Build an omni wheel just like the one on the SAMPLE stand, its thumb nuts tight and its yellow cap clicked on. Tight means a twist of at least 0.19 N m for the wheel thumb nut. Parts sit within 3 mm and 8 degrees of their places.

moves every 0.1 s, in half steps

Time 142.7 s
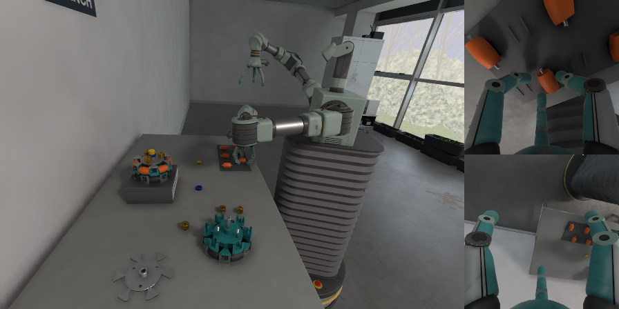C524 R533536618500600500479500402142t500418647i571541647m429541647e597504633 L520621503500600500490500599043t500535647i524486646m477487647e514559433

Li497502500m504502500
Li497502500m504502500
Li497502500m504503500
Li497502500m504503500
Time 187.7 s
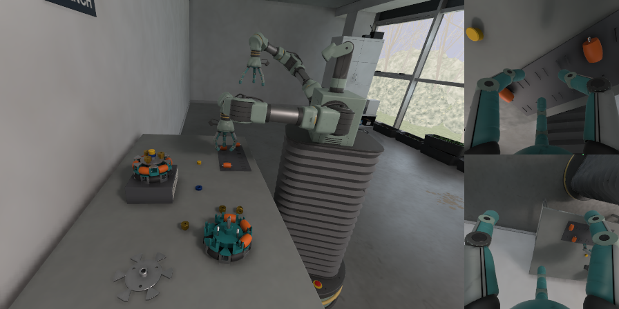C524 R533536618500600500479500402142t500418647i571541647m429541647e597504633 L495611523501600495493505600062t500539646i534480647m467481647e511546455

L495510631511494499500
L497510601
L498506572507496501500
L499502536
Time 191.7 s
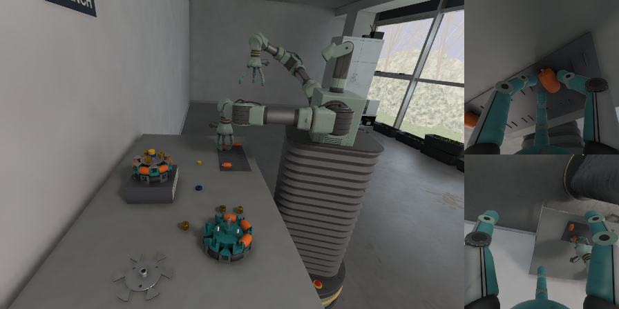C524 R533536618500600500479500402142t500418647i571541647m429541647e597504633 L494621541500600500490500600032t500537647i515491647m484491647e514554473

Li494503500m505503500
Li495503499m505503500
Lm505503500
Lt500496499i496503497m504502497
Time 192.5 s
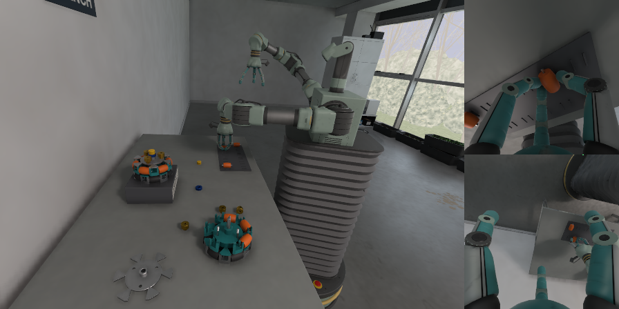C524 R533536618500600500479500402142t500418647i571541647m429541647e597504633 L494621541500600500490500600020t500535647i508495646m492495646e514554473

Lt500489497i487508492m513508492
Li489507493m511507493
Lt500489497i489507493m511506493
Lm512506493
Li489506493
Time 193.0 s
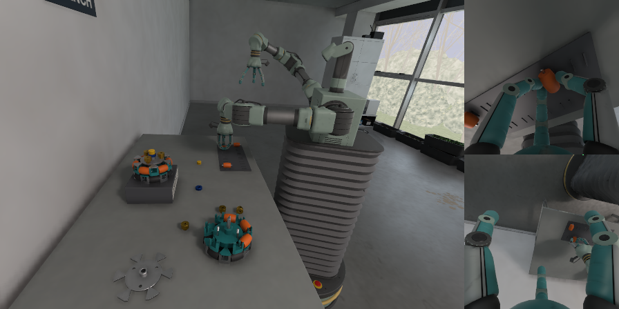C524 R533536618500600500479500402142t500418647i571541647m429541647e597504633 L494621541500600500490500600015t500534646i506497645m494497645e514554473

hold
hold
L502480495500498500500
L501464488500492500500
L500454458502472499500e491486462
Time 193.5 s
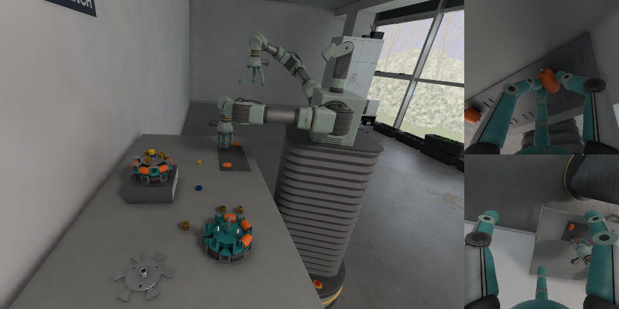C524 R533536618500600500479500402142t500418647i571541647m429541647e597504633 L494618540500600500488500599015t500533646i506497645m494497645e513552473

L500458425501448497500e488496424
L497466386501422493500
L495472367498408492500
L494476357498400492500
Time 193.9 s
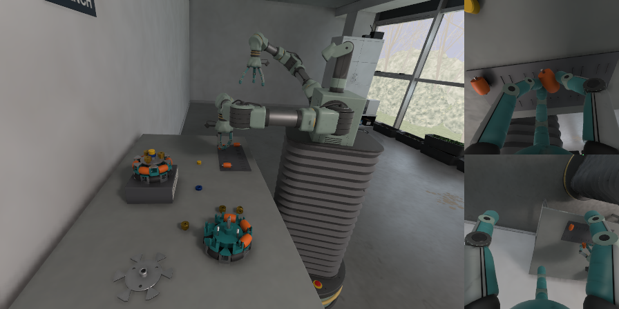C524 R533536618500600500479500402142t500418647i571541647m429541647e597504633 L493612522503600501446501584015t500533646i506497645m494497645e511552456

L496478356497398493500
L496480356496398491500
L498482355496398491500
L496482356493398490500
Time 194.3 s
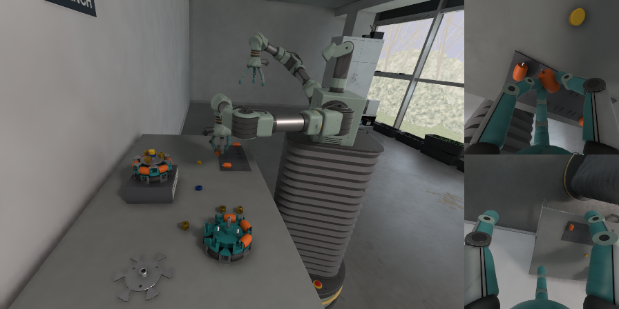C524 R533536618500600500479500402142t500418647i571541647m429541647e597504633 L492609497507600502407506538015t500533646i506497645m494497645e513553433

L496484356493398490500
L496484356491400491500
L495486354491400491500
L495486354489400490500
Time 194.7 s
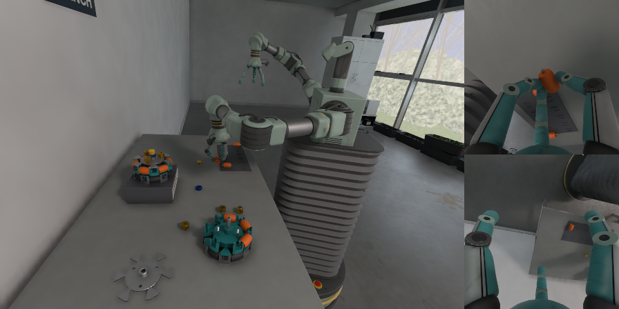C524 R533536618500600500479500402142t500418647i571541647m429541647e597504633 L491607472511599503403511478015t500533646i506497645m494497645e520554413

L496486356489398490500e548506415
L496488356486398489500
L496490356486400489500
L494488357486400489500
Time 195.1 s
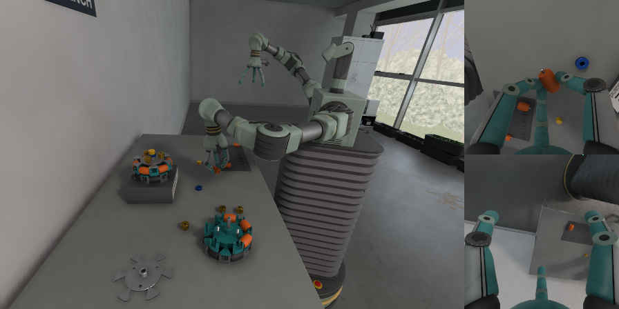C524 R533536618500600500479500402142t500418647i571541647m429541647e597504633 L490605448516599504434513426015t500533646i506497645m494497645e530554397

L495488359484402490500
L498490359482402491500
L496492360481402489500
L497492362481404489500
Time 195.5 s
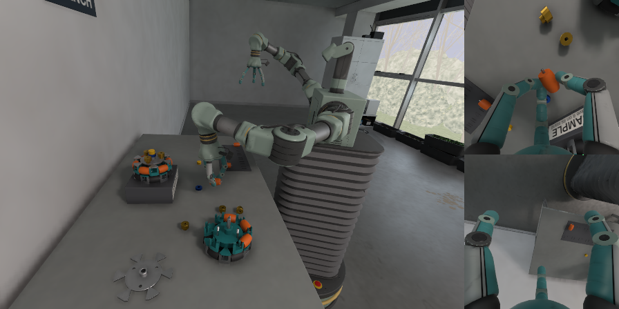C524 R533536617500600500479500402142t500418647i571541647m429541647e597504633 L489604423520598504488507401015t500533646i506497645m494497645e539553387

L495494363481404489500
L498496364480406490500
L498498364477406489500
L497500367477408489500
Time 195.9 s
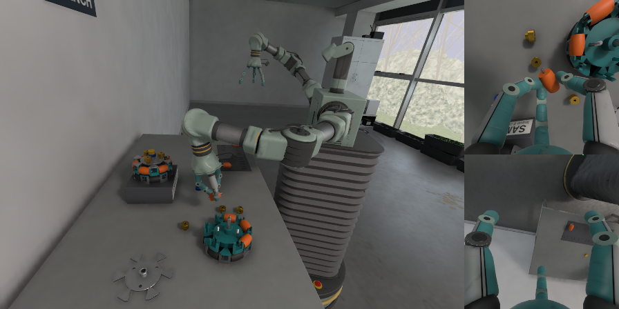C524 R533536617500600500479500402142t500418647i571541647m429541647e597504633 L488604399524597505544494410015t500533646i506497645m494497645e543552383

L497502373477412489500
L499508394480428492500
L500512420484446494500
L501508455489468496500
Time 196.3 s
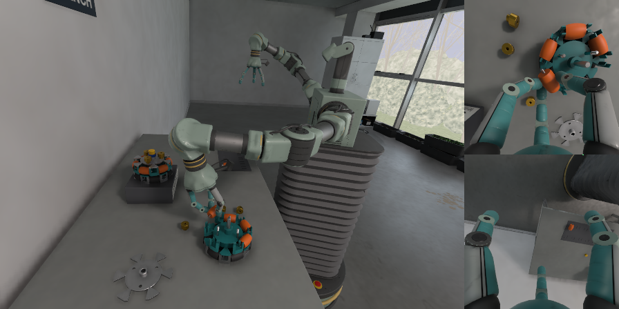C524 R533536617500600500479500402142t500418647i571541647m429541647e597504633 L487605382527596506576483437015t500533646i506497645m494497645e543551383

hold
L503498496
hold
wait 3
L502496504
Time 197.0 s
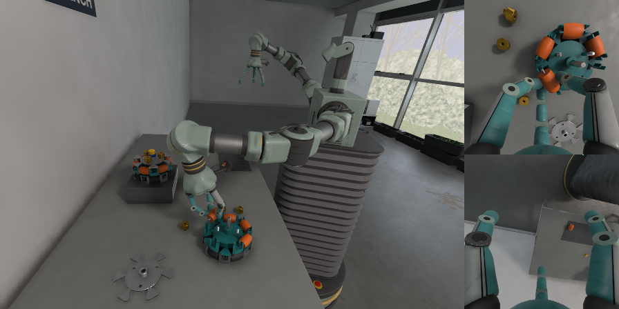C524 R533536617500600500479500402142t500418647i571541647m429541647e597504633 L487606380527596505578481440015t500533646i506497645m494497645e542551384

L503496505
hold
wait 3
L501498502
L499500503501502502500
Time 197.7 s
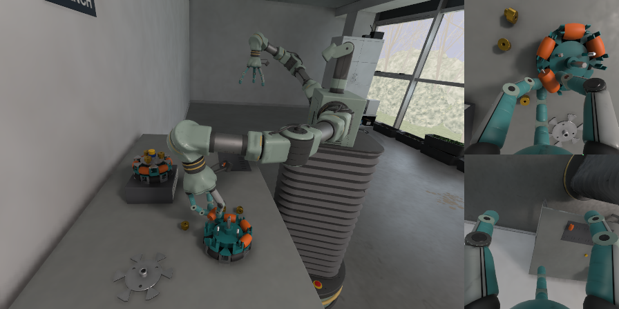C524 R533536617500600500479500402142t500418647i571541647m429541647e597504633 L487606381527596505578481440015t500533646i506497645m494497645e542551384

hold
L498500501501504502500
L500502500
L500504500
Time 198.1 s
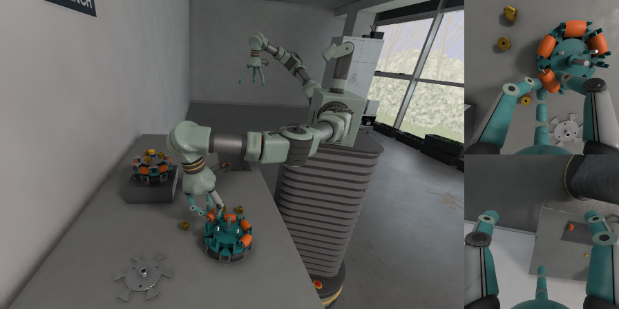C524 R533536617500600500479500402142t500418647i571541647m429541647e597504633 L487606381526596505577482439015t500533646i506497645m494497645e542551384

L501508502
L501508502498500501500
L503506501492500506500
L504504503484500512500
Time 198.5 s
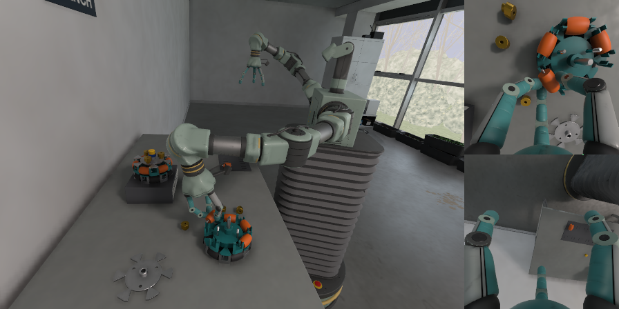C524 R533536617500600500479500402142t500418647i571541647m429541647e597504633 L486608381526597504577482439015t500533646i506497645m494497645e542553384

L505504502475500518500e532504474
L506504504474500519500
L507506506480500514500
L505508506488498508500
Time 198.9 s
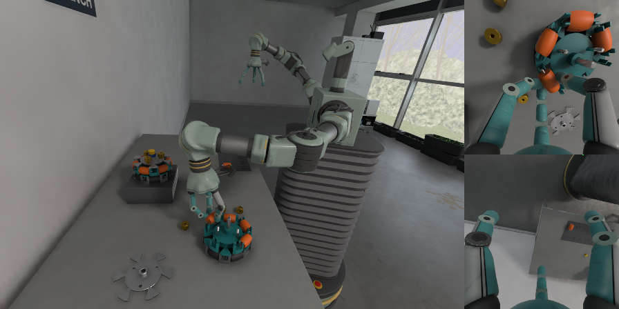C524 R533536617500600500479500402142t500418647i571541647m429541647e597503633 L487610381516598490579481441015t500533646i506497645m494497645e548553380

L504512505
L502510504499500503500
L503512501
L503512501
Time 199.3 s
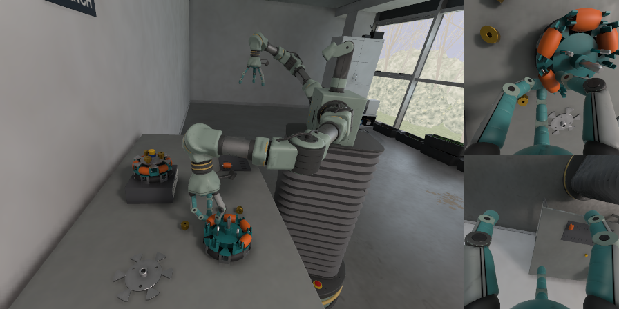C524 R533536617500600500479500402142t500418647i571541647m429541647e597504633 L487612381514598488579482442015t500533646i506497645m494497645e549554379

L503510501500500500500
L503506501
hold
hold
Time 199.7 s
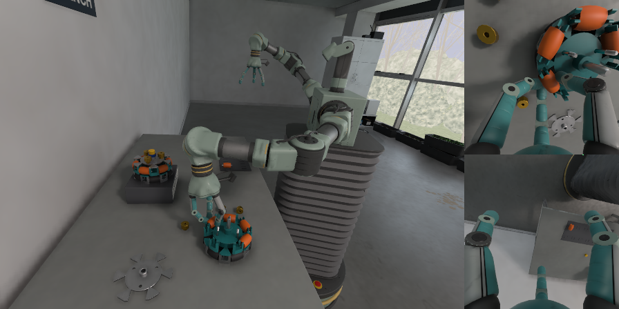C524 R533536617500600500479500402142t500418647i571541647m429541647e597504633 L487614381514598488579482442015t500533646i506497645m494497645e549555379

hold
Lt500492498i491505495m509505495
Lt500497499i497502498m503502498
Lt500501500i501500500m499500500
Lt500502500i502499500m498499500
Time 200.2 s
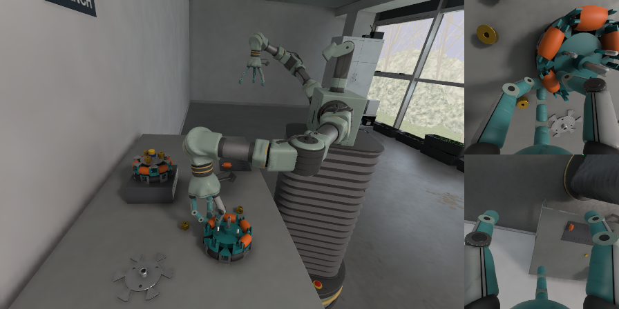C524 R533536617500600500479500402142t500418647i571541647m429541647e597504633 L487614381514598488579482442018t500535646i507496645m493496646e549555379

Lt500503500i503499500m497498500
Lt500504500i504498500m496498500
Lt500512500i519489501m482490501
Lt500513500i524486501m476486501
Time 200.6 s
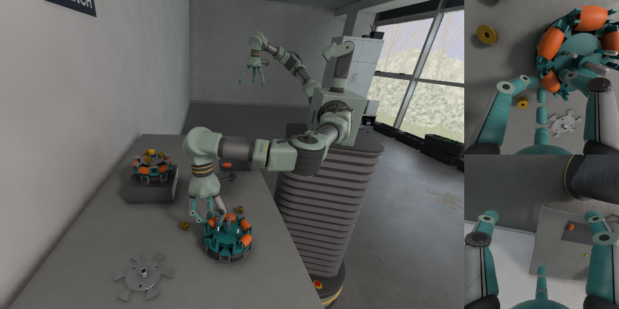C524 R533536617500600500479500402142t500418647i571541647m429541647e597504633 L487614381514598488579482442038t500543647i517490646m484491646e549555379

Lt500508500i521488501m479488501
Lt500501500
Lt500495500m494497500
Lt500493500
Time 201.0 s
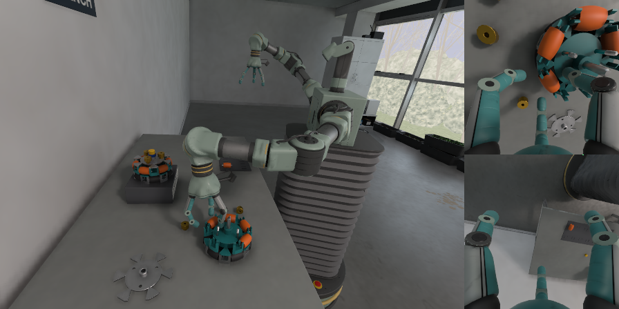C524 R533536617500600500479500402142t500418647i571541647m429541647e597504633 L487614381514598488579482442065t500547647i533481647m467481647e549555379

Lt500493500i501499500m499499500
Lt500495500
hold
hold
R508498523 L504478503
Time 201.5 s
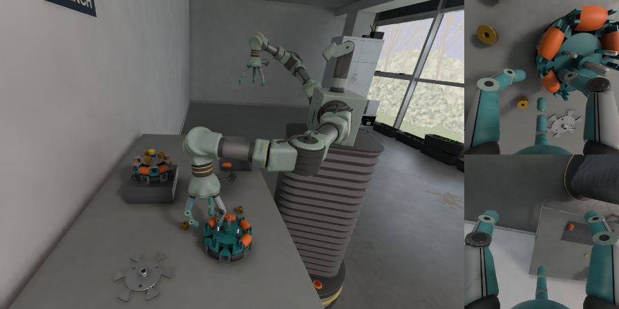C524 R533536617500600500479500402142t500418647i571541647m429541647e597504633 L487614381514598488579482442062t500539647i533481647m467481647e549555379

R512498543 L504460509
R516498557 L507448534500504500500
R514498553 L511450566503508501500
R510498535 L516462603503514501500
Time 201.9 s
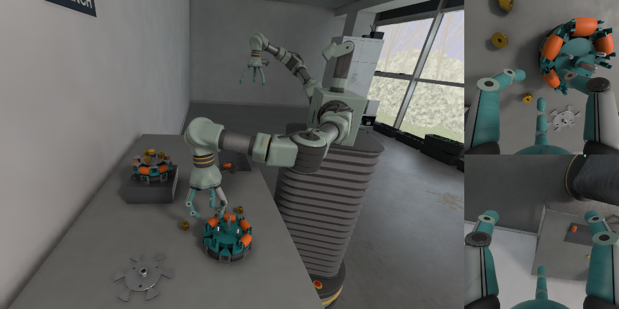C524 R535536625500600500479500402142t500418647i571541647m429541647e600504634 L487607386514598488578482440062t500539647i533481647m467481647e549553379

L520470630504516500500
L521478647504518500500
L524484653507520501500
L524488654507520501500
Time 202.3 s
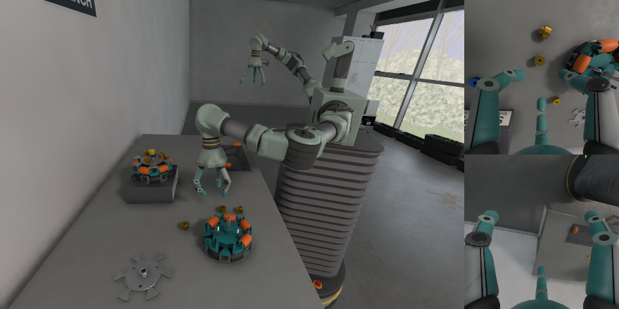C524 R535536627500600500479500402142t500418647i571541647m429541647e600504634 L490603409512599489572484432062t500539647i533481647m467481647e545553382

L526492654507520501500
L526494654505520502500
L524496653505522502500
L524498653505530502500
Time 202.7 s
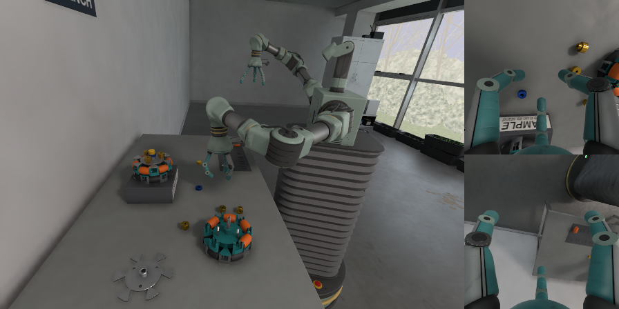C524 R535536627500600500479500402142t500418647i571541647m429541647e600504634 L495603436510599491563487423062t500539647i533481647m467481647e536555390

L524498653507540501500e433502583
L524500653506546499500e434496589
L524500653506546499500
L525502652505544502500
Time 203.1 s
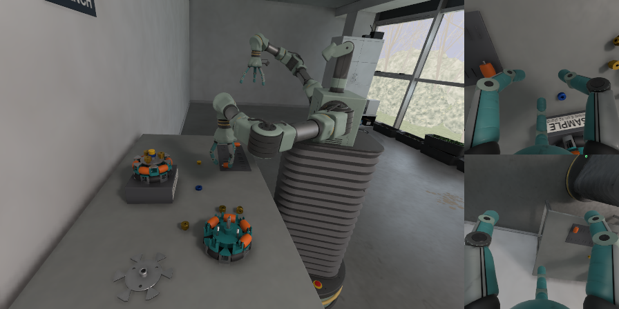C524 R535536627500600500479500402142t500418647i571541647m429541647e600504634 L498603462507599492542489410062t500539647i533481647m467481647e525555405

L525502652505540502500
L525504652505536502500
L524504653505534502500
L524506653505530502500
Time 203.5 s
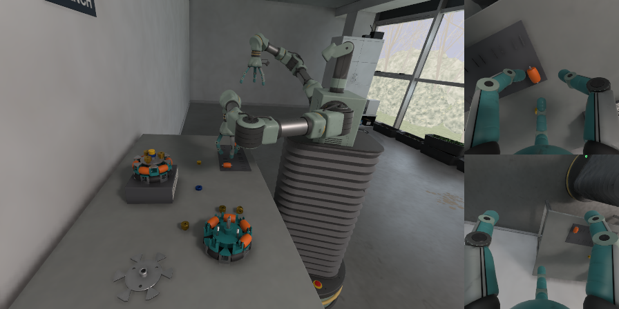C524 R535536627500600500479500402142t500418647i571541647m429541647e600504634 L502604489505600493520492402062t500539647i533481647m467481647e516557426

L523506651507528501500
L525508650507522501500
L525508650505520502500
L525510650505514502500
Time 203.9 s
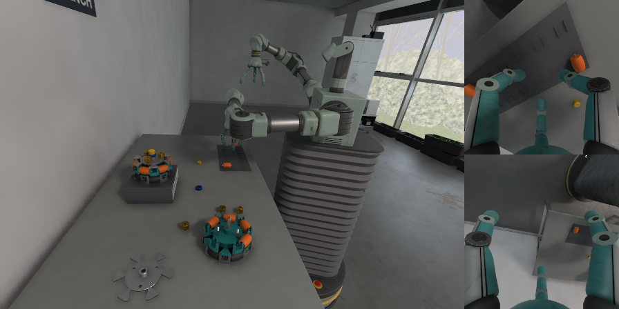C524 R535536627500600500479500402142t500418647i571541647m429541647e600504634 L506606516503600495506495400062t500539647i533481647m467481647e512558449

L525510650506510504500
L524512648
L524514648506502504500
L522518644504494505500
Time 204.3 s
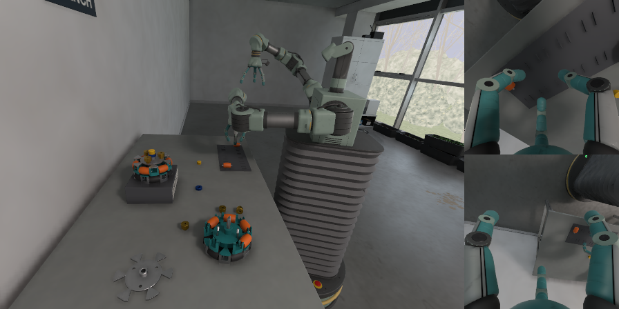C524 R535536627500600500479500402142t500418647i571541647m429541647e600504634 L510608542502600497501497400062t500539647i533481647m467481647e514559474

L522520636504488505500
L519522610504486503500
L514520580504486503500
L506514541
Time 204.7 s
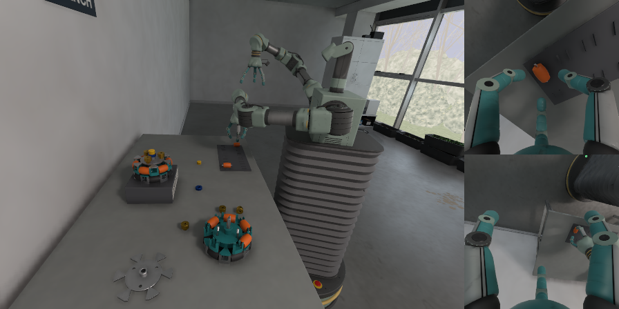C524 R535537628500600500479500402142t500418647i571541647m429541647e600504634 L513611562501600499507498400062t500539647i533480647m467481647e522560494

L503506516
L502500499503498501500
hold
hold
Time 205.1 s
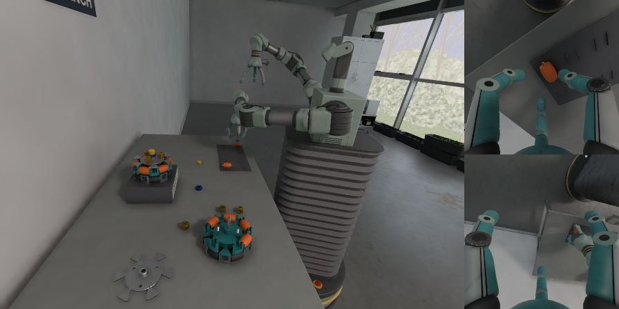C524 R535536627500600500479500402142t500418647i571541647m429541647e600504634 L513613565500600500511500401062t500539647i533480647m467481647e523561496

L503512496
L503528496
L502540495
L500540496
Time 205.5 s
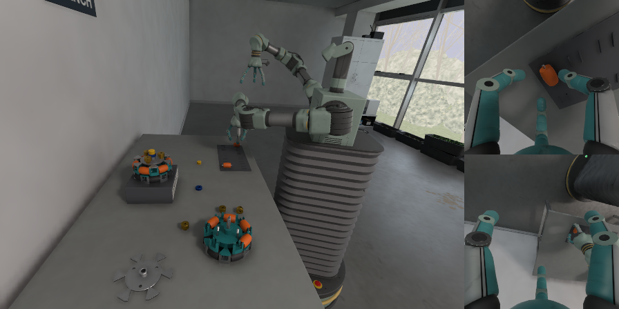C524 R535536627500600500479500402142t500418647i571541647m429541647e600504634 L513617565500600500511500401062t500539647i533480647m467481647e523564495

L501526497
L503512496
hold
hold
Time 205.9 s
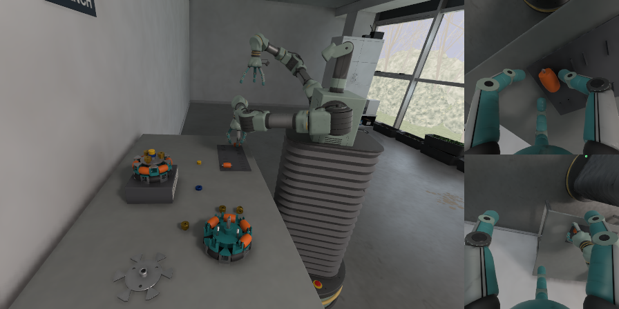C524 R535536627500600500479500402142t500418647i571541647m429541647e600504634 L513621565500600500511500401062t500539647i533480647m467481647e524566495

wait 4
L502496495
hold
hold
hold
Lt500497500i497502500m503502500
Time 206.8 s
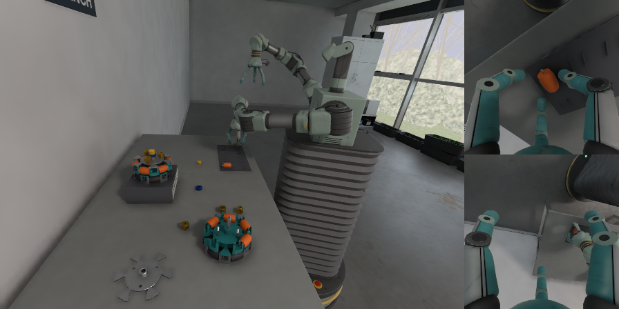C524 R535536627500600500479500402142t500418647i571541647m429541647e600504634 L513621565500600500511500401062t500539647i533481647m467481647e523566495

Lt500495500i496503500m504503500
Lt500495500i496503500m504503500
Lt500495500i496503500m504503500
Lt500495500i496502500m505502500
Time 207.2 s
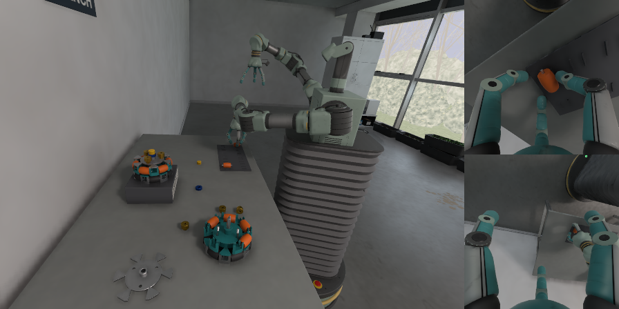C524 R535536627500600500479500402142t500418647i571541647m429541647e600504634 L513621565500600500511500401050t500534647i529484647m471484647e523566495

Lt500499500i496502500m505502500
Lt500501500i496502500m505502500
L501498497i496502500m504503500
Li496502500m504503500
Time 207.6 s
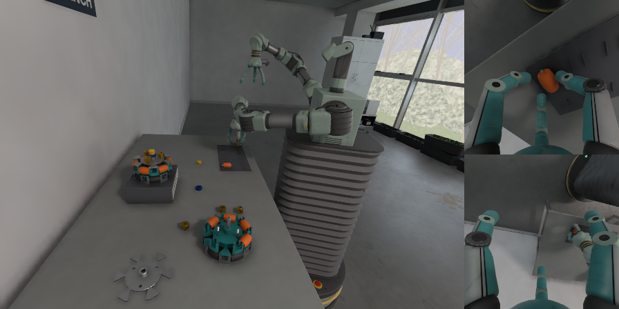C524 R535536627500600500479500402142t500418647i571541647m429541647e600504634 L513621565500600500511500401043t500534647i524486647m477486647e523566495

Li496502500m504503500
Li496502500m505503500
Li496502500m505502500
Li496502500m505502500
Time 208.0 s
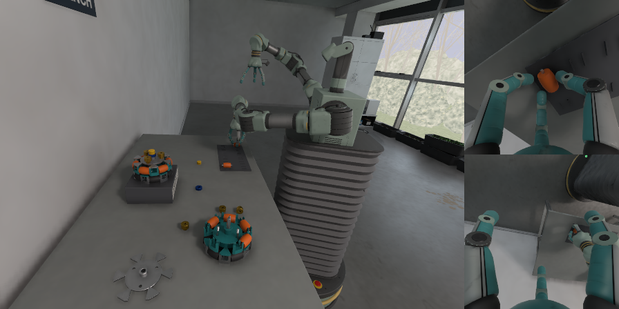C524 R535536627500600500479500402142t500418647i571541647m429541647e600504634 L513621565500600500511500401036t500534647i520488647m482489647e523566495

Li496503500m505503500
Li496503500m505503500
Li496503500m505503500
Li495502500m505503500
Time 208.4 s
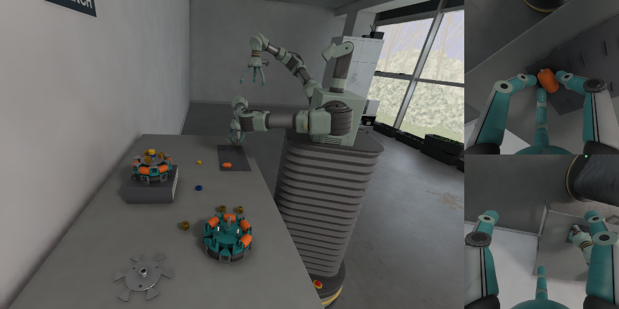C524 R535536627500600500479500402142t500418647i571541647m429541647e600504634 L513621565500600500511500401028t500534647i515492647m487493647e523566495

Li495502500m505503500
Li495502500
Li495503500
Lt500496499i496502498m505503497
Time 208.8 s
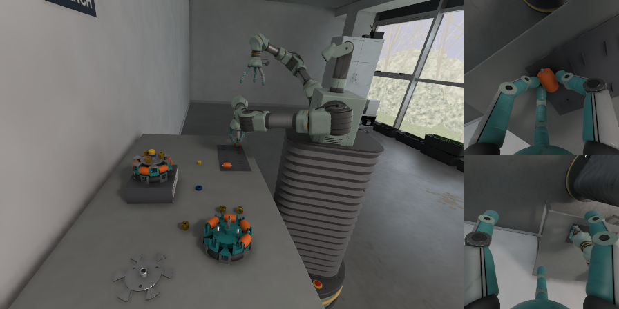C524 R535536627500600500479500402142t500418647i571541647m429541647e600504634 L513621565500600500511500401022t500535647i510494647m491494647e523566495

Lt500491498i493505495m509506494
Lt500487496i489507492m513508491
Li491506494m510508493
Lt500488497m510508494
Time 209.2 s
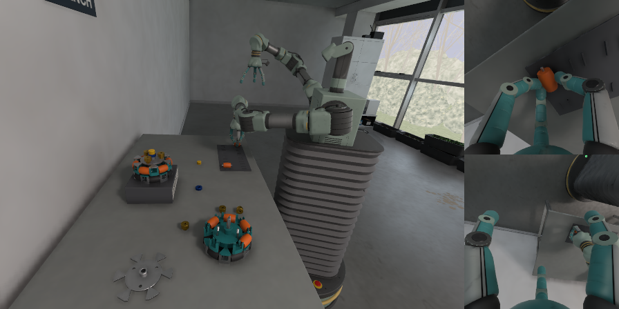C524 R535536627500600500479500402142t500418647i571541647m429541647e600504634 L513621565500600500511500401015t500532646i507496644m494495645e523566495

Lt500488497
hold
Li491506494
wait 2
L503468496
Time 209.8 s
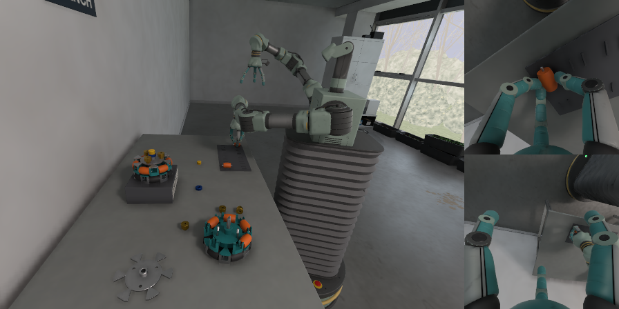C524 R535536627500600500479500402142t500418647i571541647m429541647e600504634 L513621565500600500511500401015t500532647i507496644m495495645e523566495

L503442496
L503424496
L503432496t500488496m508509494
L503454496
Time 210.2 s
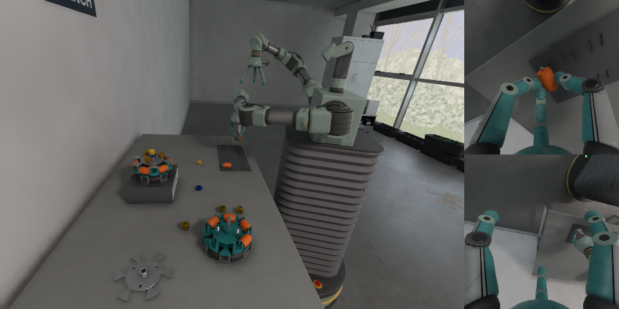C524 R535536627500600500479500402142t500418647i571541647m429541647e600504634 L513610564500600500511500401015t500532647i507496644m495495645e522560495

hold
hold
hold
hold
B499507500
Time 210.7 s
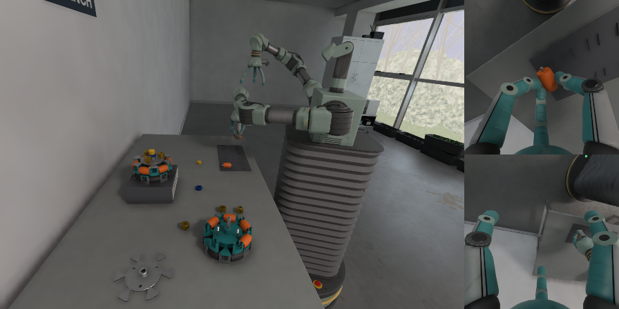C524 R535537627500600500479500402142t500418647i571541647m429541647e600504634 L513608564500600500511500401015t500532647i507496644m494495645e522558495

B498519500
L501496493m507509495 B497533500
B496545501
B495555501
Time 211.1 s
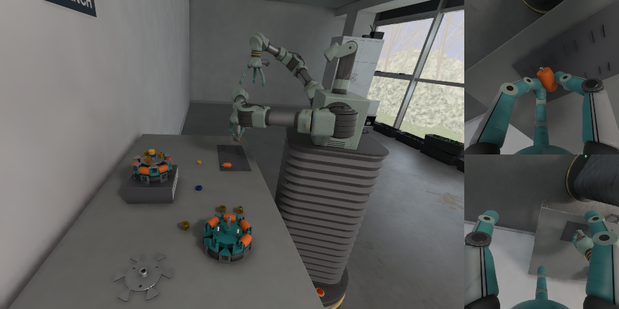C524 R533537613500600500479500402142t500418647i571541647m429541647e598503622 L511608550500600500511500401015t500532647i506496644m494495646e520558482

B494562501
B494565501
B494566501
R504500505 B495563501
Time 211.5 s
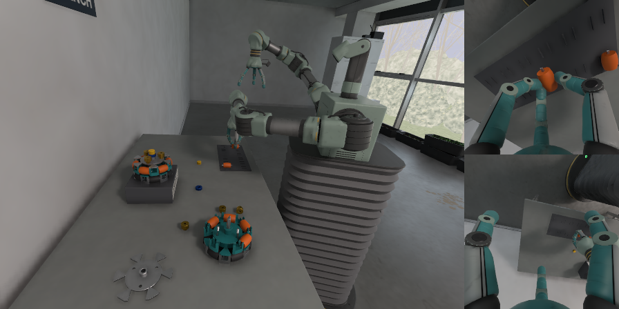C524 R530536586500600500480500402142t500418647i571541647m429541647e595504596 L508608523500600500511500401015t500532647i506496644m494495646e518558457

B495557501
Lm507510494 B495549501
B496538501
B498525500
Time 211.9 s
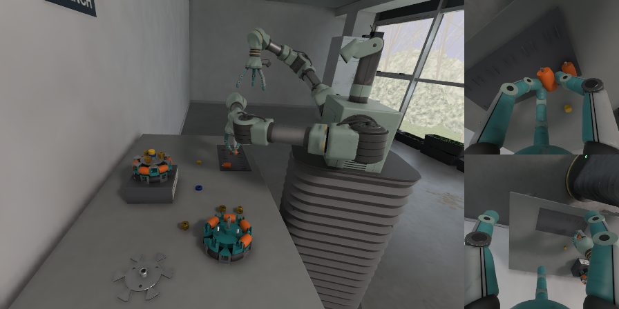C524 R527536566500600500480500402142t500418647i571541647m429541647e593504576 L506608503500600500511500401015t500532647i506496644m494496646e516558437

hold
hold
hold
hold
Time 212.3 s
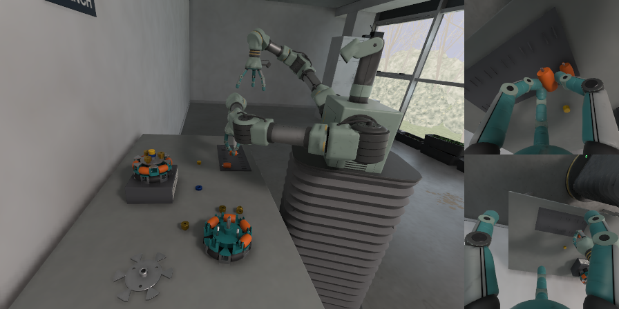C524 R527537567500600500480500402142t500418647i571541647m429541647e593504573 L506609504500600500511500401015t500532647i506496644m494496646e515558434

hold
hold
hold
hold
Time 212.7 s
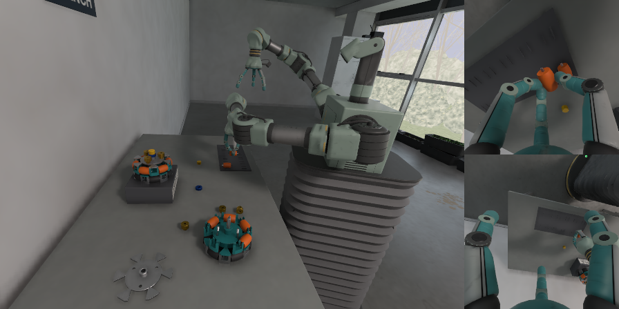C524 R527536565500600500480500402142t500418647i571541647m429541647e592504573 L505608503500600500511500401015t500532647i506496644m494496646e515558433

hold
hold
hold
hold
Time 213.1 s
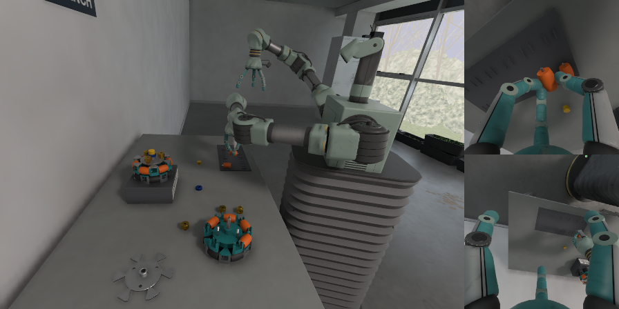C524 R527537567500600500480500402142t500418647i571541647m429541647e593504573 L506608504500600500511500401015t500532647i506496644m494496646e515558434

hold
L500486476501506497500
L497476451500512496500
L491466411501522493500
